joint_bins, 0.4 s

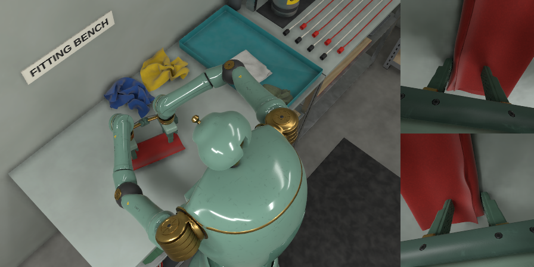R joints 90 26 -107 86 106 -78 15, 538 -115 774, -3 5 -100, 94 -35 -5, 47. L joints 65 0 -53 55 82 -117 -30, 595 40 774, -6 -1 -100, -94 35 5, 50. Torso joints 283. Base. Camera -143 450 2330, 33 -37 -87, -74 -67 1

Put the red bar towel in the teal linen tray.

128 129 128 130 129 128 130 96 125 131 128 137 130 125 134 102 128 128 128 128
